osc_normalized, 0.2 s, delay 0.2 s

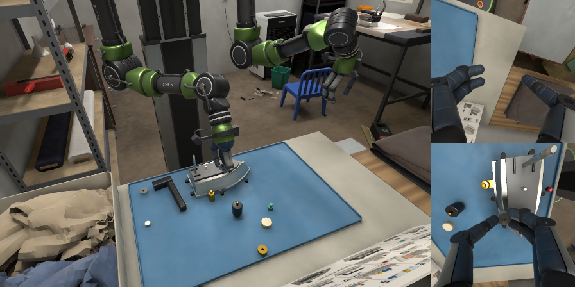R 421 -7 902, -3 0 -100, -100 1 3, 14, tips 0 -16 144, 12 15 146, -12 15 146. L 380 422 1018, 0 0 -100, -20 98 0, 60, tips 0 39 137, 12 -38 138, -12 -38 138. Base. Camera 975 -220 1419, -76 26 -59, 36 93 -4

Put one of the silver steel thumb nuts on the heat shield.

[-0.036, -0.044, -0.038, 0.000, 0.000, 0.000, 1.00, 0.000, 0.000, 0.000, 0.000, 0.000, 0.000, 0.000, 0.000, 0.000, 0.001, -0.002, 0.001, 0.000, 0.000, 0.000, 0.05, 0.000, 0.000, 0.000, 0.000, 0.000, 0.000, 0.000, 0.000, 0.000, 0.000, 0.000, 0.000]
